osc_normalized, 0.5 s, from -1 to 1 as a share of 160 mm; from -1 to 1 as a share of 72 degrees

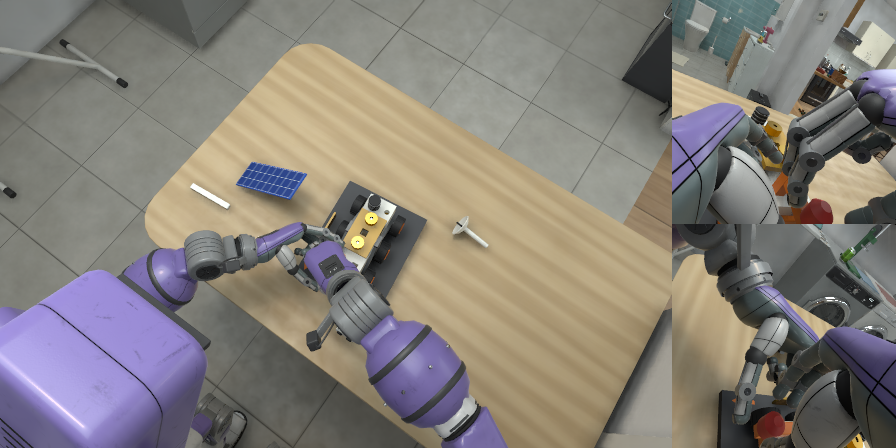R 454 -4 144, 11 -1 -99, 41 91 4, 36, tips 15 22 124, 23 72 125, 6 72 125, -10 40 66. L 480 15 117, 12 -89 -43, -99 -10 -7, 55, tips 15 1 125, 15 -93 125, 6 -44 74, -10 -40 66. Base. Camera 271 -150 1058, 28 19 -94, 58 -82 0

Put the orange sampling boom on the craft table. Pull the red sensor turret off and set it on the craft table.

[0.005, 0.003, -0.072, -0.001, -0.002, -0.003, 0.25, 0.000, 0.000, 0.000, 0.000, 0.000, 0.000, 0.000, 0.000, 0.000, 0.000, 0.000, 0.000, 0.007, -0.058, -0.026, -0.004, -0.001, 0.000, -0.01, 0.000, -0.018, 0.003, 0.003, 0.014, 0.001, 0.000, 0.000, 0.000, 0.000, 0.000, 0.000, 0.000, 0.000, 0.000]
